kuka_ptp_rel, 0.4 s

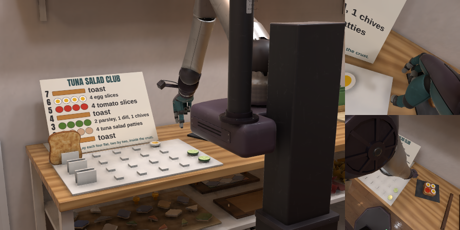R joints 5 53 0 98 38 -10 -30, 625 -52 88, 1 0 -100, 97 -25 1, 38, tips 15 10 125, 15 83 125, 6 43 74, -10 40 66, -21 39 59. Torso joints 853. Base. Camera -831 708 529, 87 -44 -24, -45 -89 -1

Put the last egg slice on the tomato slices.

PTP_REL {A1 -10.91, A2 2.33, A3 -1.95, A4 -0.42, A5 9.45, A6 -2.71, A7 -1.78}
